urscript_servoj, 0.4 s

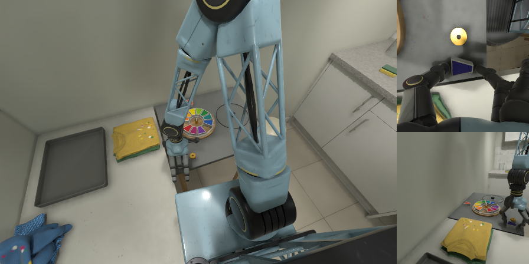R joints -5 29 26 142 -40 17 -106, 402 190 34, -3 1 -100, -99 13 3, 60, tips 0 -43 176, 30 125 157, 0 40 178, -30 122 159. Torso joints 505. Camera 9 187 824, 55 -13 -83, -23 -97 0
servoj([-0.0794, 0.5062, 0.4561, 2.4726, -0.6998, 0.3025, -1.8489])
rq_move(154)
set_thumb([0.000, -0.043, 0.176])
set_index([0.030, 0.125, 0.157])
set_middle([0.000, 0.040, 0.178])
set_ring([-0.030, 0.122, 0.159])
set_torso([0.505])

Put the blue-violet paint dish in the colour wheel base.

servoj([-0.0985, 0.5158, 0.4352, 2.4718, -0.7152, 0.2895, -1.8341])
rq_move(153)
set_middle([0.000, 0.041, 0.178])
set_ring([-0.030, 0.125, 0.157])
